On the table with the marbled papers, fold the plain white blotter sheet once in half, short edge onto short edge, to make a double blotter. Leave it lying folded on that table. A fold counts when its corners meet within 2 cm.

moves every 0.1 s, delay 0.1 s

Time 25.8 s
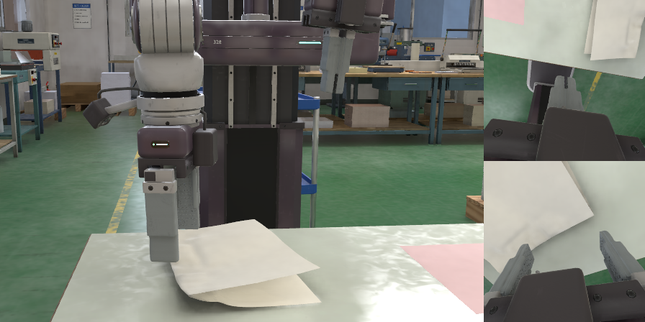C511 R481554403503600502495502400094e473449452 L528517449490599498402489484003e545403492

R505517506498480502500 L473521492498498507500
R501519505499482502500 L473522492498498506500
R500519504500489501500 L473523492498498506500
R500517502 L472524492499498507500
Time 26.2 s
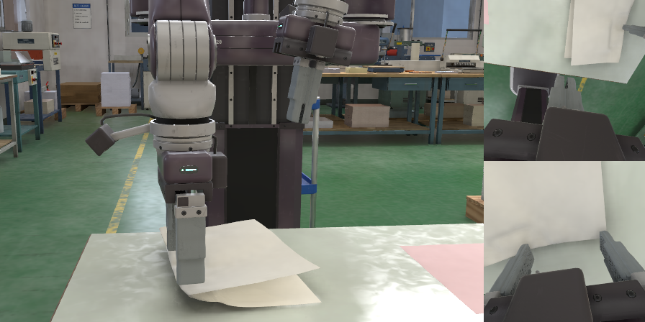C511 R483562404500600501524501403094e475453452 L517527445481598496404481481003e539412486

R500514501499500500500 L472524492499497507500
R500512501 L472524491498498507500
R500509501 L473525492498498506500
R500508502 L474525492498498506500
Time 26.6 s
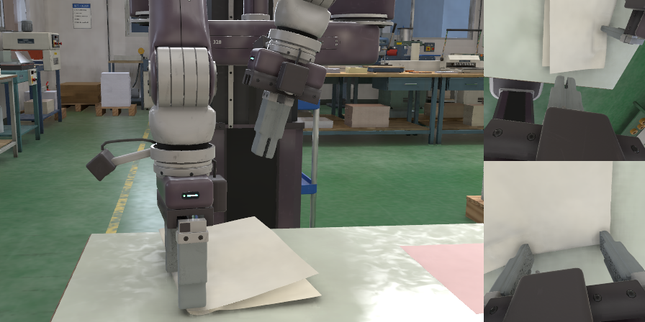C511 R483568405500600500525500403094e475459452 L505538441473596494406472478003e534422480

L478521493498498506500
R500505501 L484515494
L491508497499499503500
L497502499
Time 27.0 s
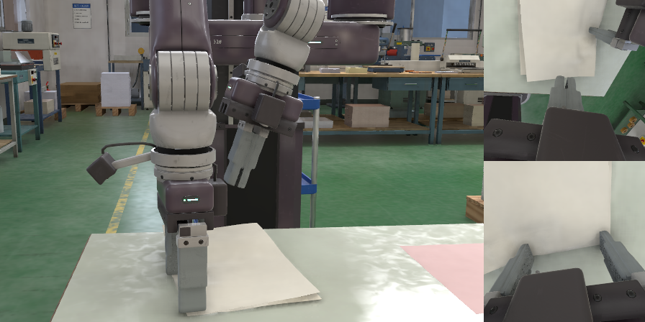C511 R483569405500600501525501403094e475461452 L497546438468594492409467477003e529433477

hold
L500499499499500500500
hold
hold
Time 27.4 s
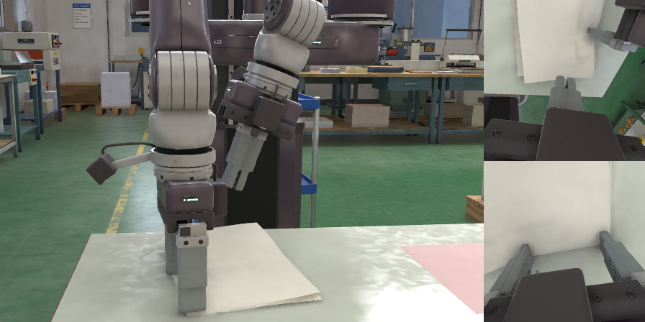C511 R483569405500600501525501403094e475461452 L496546438467594491409466476003e529434477

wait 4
L500499501
hold
hold
hold
L500508500
L500525500
L500536500
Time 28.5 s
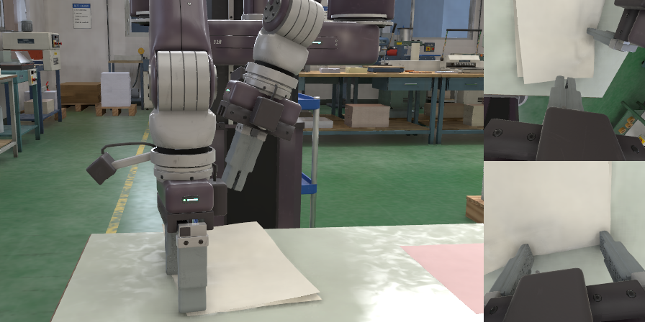C511 R483569405500600501525501403094e475461452 L496548438467594491409466477003e529435477

L500536500
L501532500
L502526501
L503518500
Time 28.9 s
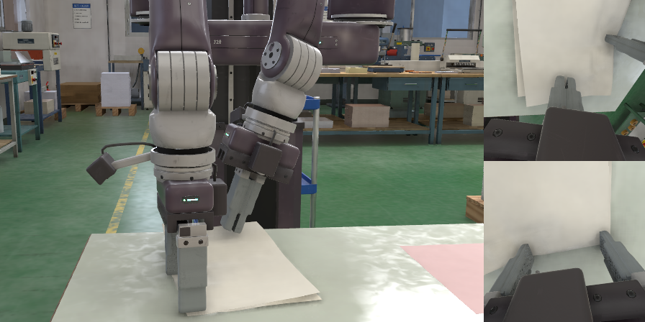C511 R483569405500600501525501403094e475461452 L496563438467594491409466477003e528448474

L503510500
L502506500
L501504500
L502503500
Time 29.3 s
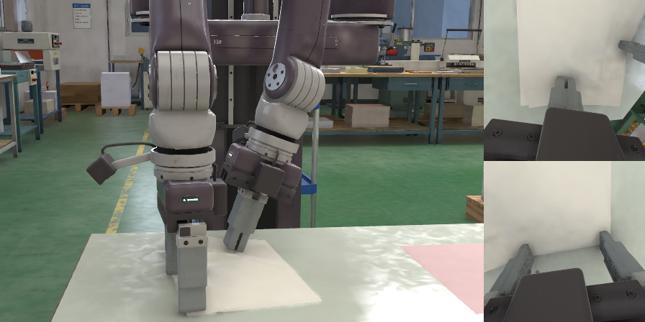C511 R483569405500600501525501403094e475461452 L497568437467594491409466476002e529453474

L505503500
L507503499
L507504500
R500505502 L506504501
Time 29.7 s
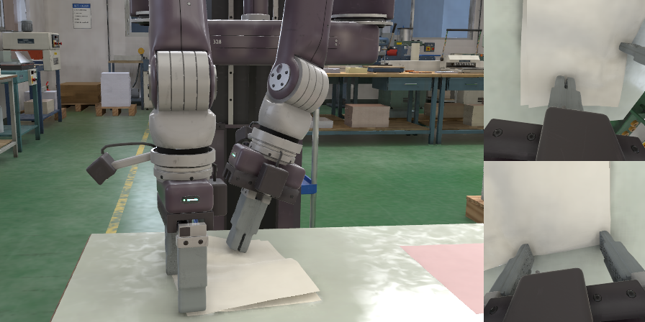C511 R483569405500600501525501403093e475461452 L498568437466594491409465477002e530453473

L505504502
hold
hold
hold
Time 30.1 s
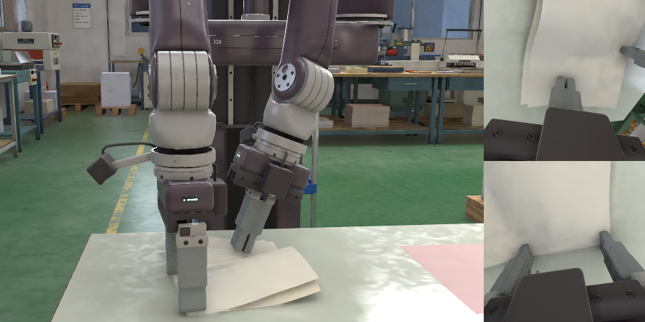C511 R483569405500600501525501403093e475461452 L500568436466594491409465477002e531453473

hold
R500505501
hold
hold
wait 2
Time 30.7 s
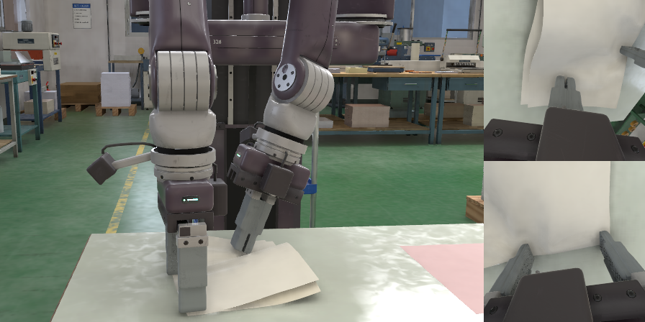C511 R483569405500600501525501403093e475461452 L500568436466594491409465477002e531453473

hold
R499491502499501500500
R498480504499503500500 L502505503
R496484508499504500500 L502504503
R494498513500504500500
R497512511500503500500
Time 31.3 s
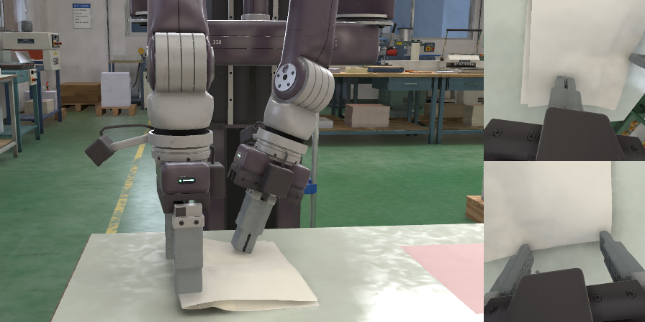C511 R482564406500600500521500402094e475454452 L500568436466594491409465476002e531453473

R501518505 L501503503
R502515502
R501505501
R499492503 L501504503
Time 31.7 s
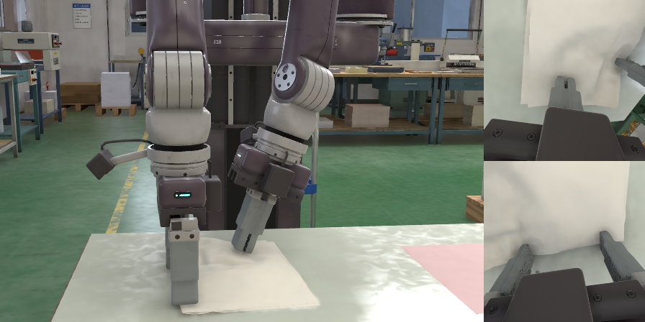C511 R481569409500600501518501402094e474457452 L500568437467594491409465476002e531453473

R498480505
R496483509
R496498512 L501503503
R500512509
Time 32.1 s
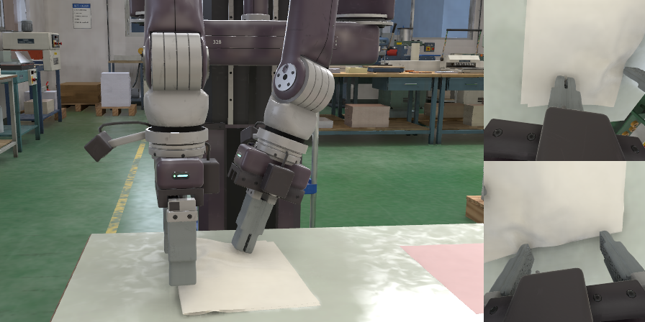C511 R480564411500600500518500402094e474451453 L500568437467594491409465477002e531453473

R503519505
R503514502
R501506501
hold
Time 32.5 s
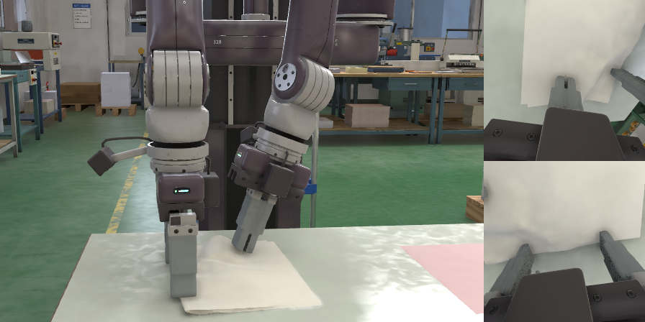C511 R481568413500600501518501402094e474454453 L500568437467594491409465476002e531453473

hold
hold
R499492503
R498480506
R497483509
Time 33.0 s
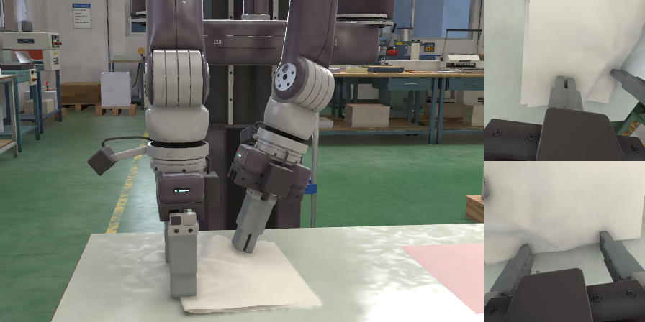C511 R480568414500600501518501402094e474453453 L500568437467594491409465476002e531453473

R496498512
R499512510
R503519504
R503515502
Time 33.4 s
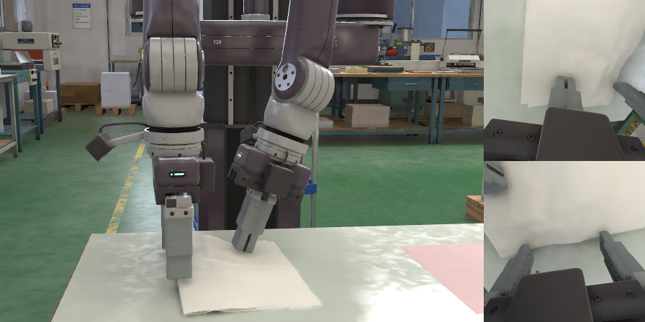C511 R479566418500600500518500402094e474449454 L500568437467594491409465476002e531453473

R501504501
R499492503
R497481505
R496484508
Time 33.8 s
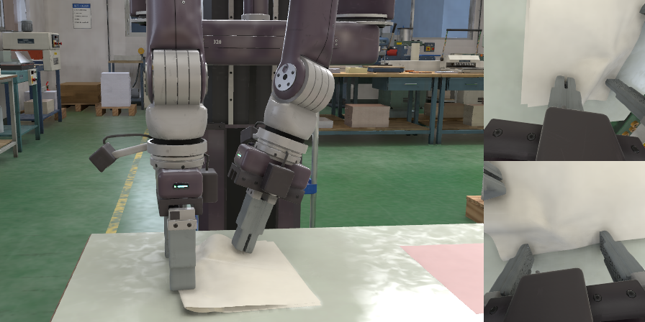C511 R480568418500600501518501402094e474450454 L500568437467594491409465476002e531453473

R497497512
R500512509
R503519505
R503515502
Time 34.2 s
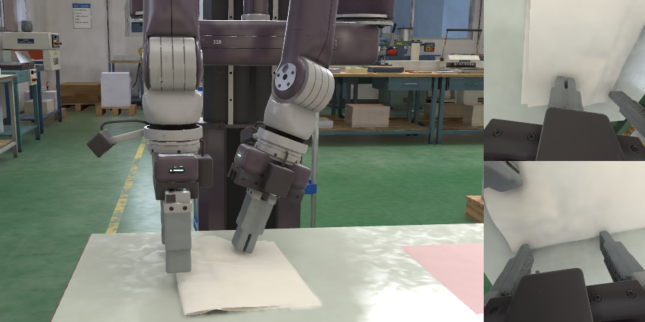C511 R478566422500600500518500402094e473447454 L500568437467594491409465476002e531453473

R501504501
R499492503
R498481504
R497484507
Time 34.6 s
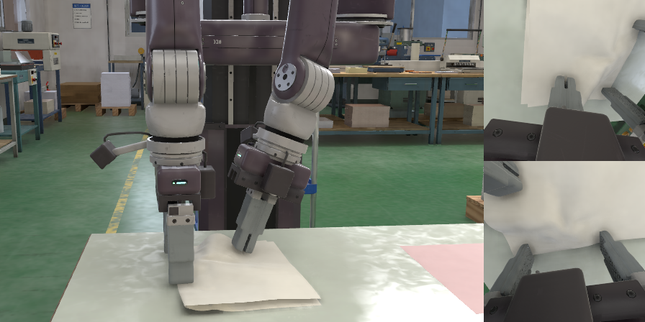C511 R479567423500600501518501402094e474448454 L500568437467594491409465476002e531453473

R497497510
R499512508 L501502502
R502519504
R503514502 L501503502
